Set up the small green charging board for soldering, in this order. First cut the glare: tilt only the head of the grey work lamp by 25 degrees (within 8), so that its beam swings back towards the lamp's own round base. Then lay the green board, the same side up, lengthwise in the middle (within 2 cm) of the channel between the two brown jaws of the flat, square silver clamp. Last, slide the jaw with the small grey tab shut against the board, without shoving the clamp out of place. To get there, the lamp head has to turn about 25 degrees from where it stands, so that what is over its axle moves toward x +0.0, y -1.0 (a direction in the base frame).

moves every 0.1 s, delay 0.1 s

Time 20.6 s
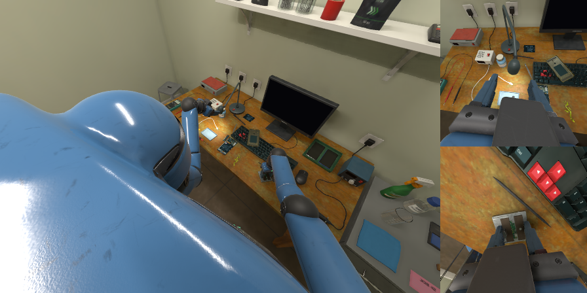C555 R571710345500600500599500514043e559617274 L491645422544563565568524431066e469646314

hold
hold
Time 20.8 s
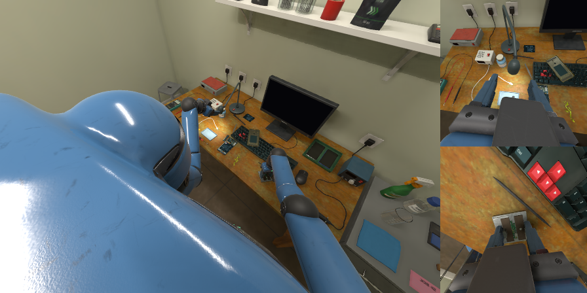C555 R571710345500600500599500514058e559617274 L491645422544563565568524431066e469646314

R500499500
R500496499
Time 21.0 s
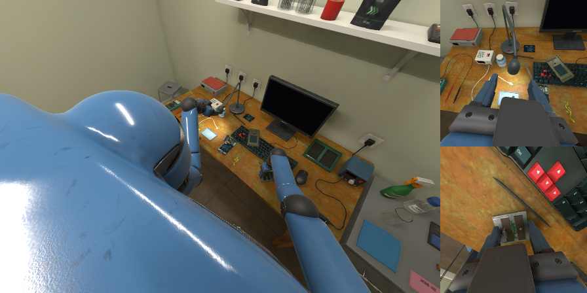C555 R571710345500600500599500514058e559617274 L491645422544563565568524431066e469646314

R500491499500500500511
R500483500
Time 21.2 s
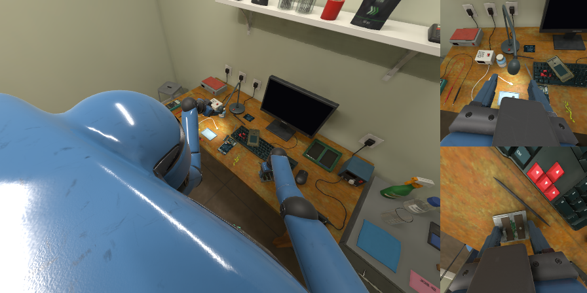C555 R571709345500600500599500514065e559618272 L491645422544563565568524431066e469646314

R499474501500500500513
R499467500
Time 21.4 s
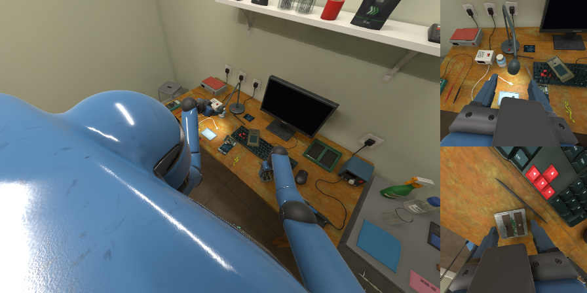C555 R571704345500600500599500514076e558621270 L491645422544563565568524431066e469646314

R499463499500500500512
R500466499
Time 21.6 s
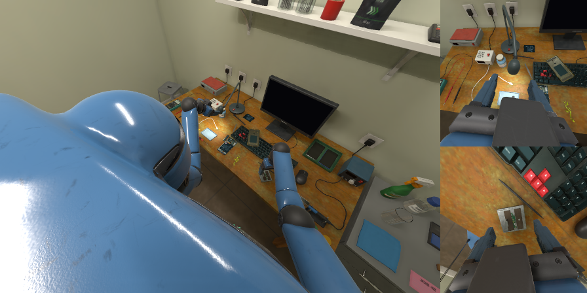C555 R571697345500600500599500514090e558624267 L491645422544563565568524431066e469646314

R500471499
R501480500
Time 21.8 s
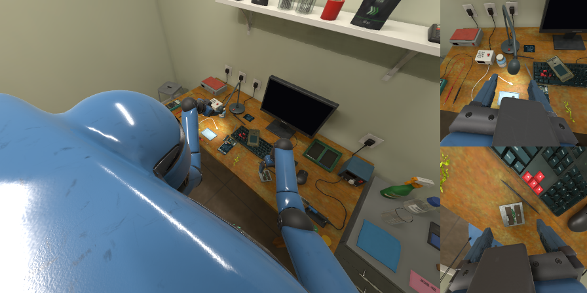C555 R571689345500600501599500514094e558626266 L491645422544563565568524431066e469646314

R500489500
R500495500
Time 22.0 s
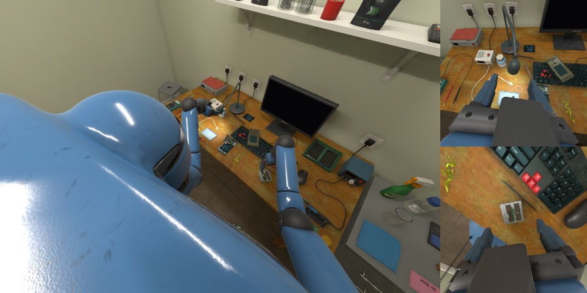C555 R571685345500600500599500514094e558626266 L491645422544563565568524431066e469646314

hold
hold
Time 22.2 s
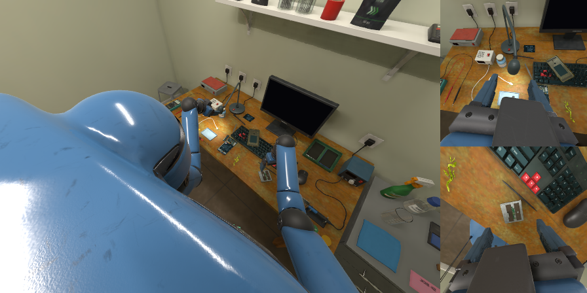C555 R571685345500600500599500514094e558626266 L491645422544563565568524431066e469646314

hold
hold
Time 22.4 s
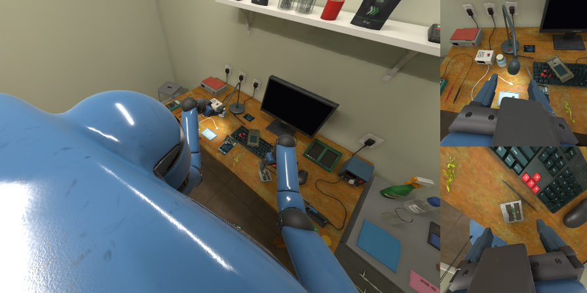C555 R571685345500600500599500514094e558626266 L491645422544563565568524431066e469646314

hold
R500499500
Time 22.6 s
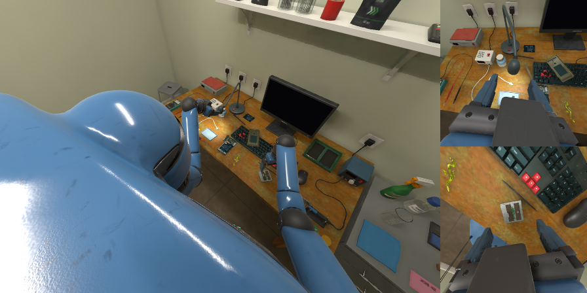C555 R571685345500600500599500514094e558626266 L491645422544563565568524431066e469646314

hold
hold
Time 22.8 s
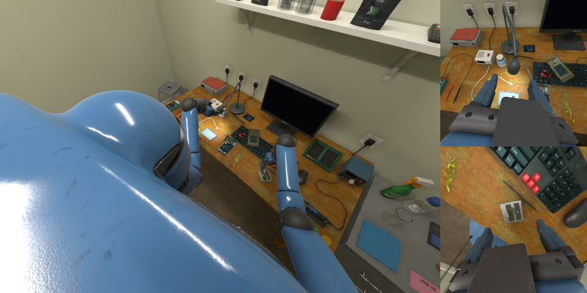C555 R571685345500600500599500514094e558626266 L491645422544563565568524431066e469646314

done
